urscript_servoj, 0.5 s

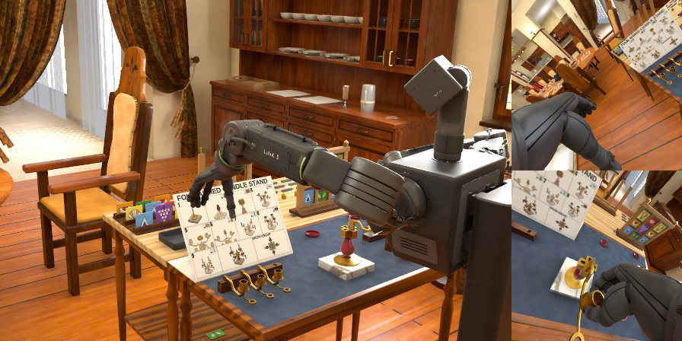R joints 101 79 -117 122 60 -66 80, 439 -333 226, -18 17 -97, 87 -44 -24, 19, tips 12 23 104, 20 54 105, 5 55 105, -9 36 47, -18 36 43. L joints 51 127 -38 120 115 -58 6, 342 454 475, 0 0 -100, -100 0 0, 81, tips 13 10 103, 18 -89 104, 3 -90 105, -11 -90 102, -24 -88 86. Torso joints 832. Base. Camera -557 1264 918, 67 -69 -28, -71 -70 3
servoj([1.7704, 1.3785, -2.0410, 2.1374, 1.0530, -1.1474, 1.3980]) # right
rq_move(194) # right
set_thumb([0.012, 0.023, 0.104]) # right
set_index([0.020, 0.054, 0.105]) # right
set_middle([0.005, 0.055, 0.105]) # right
set_ring([-0.009, 0.036, 0.047]) # right
set_little([-0.018, 0.036, 0.043]) # right
servoj([0.8968, 2.2084, -0.6576, 2.0989, 2.0072, -1.0110, 0.1072]) # left
rq_move(0) # left
set_thumb([0.013, 0.010, 0.103]) # left
set_index([0.018, -0.089, 0.104]) # left
set_middle([0.003, -0.090, 0.105]) # left
set_ring([-0.011, -0.090, 0.102]) # left
set_little([-0.024, -0.088, 0.086]) # left
set_torso([0.832])
set_base([0.000, 0.000, 0.0000])

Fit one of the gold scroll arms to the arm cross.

servoj([1.7299, 1.3702, -2.0624, 2.2030, 0.8685, -1.1585, 1.5107]) # right
rq_move(241) # right
set_thumb([0.013, 0.040, 0.099]) # right
set_index([0.018, 0.046, 0.102]) # right
set_middle([0.005, 0.047, 0.101]) # right
set_ring([-0.009, 0.035, 0.047]) # right
set_base([0.000, 0.000, -0.0001])
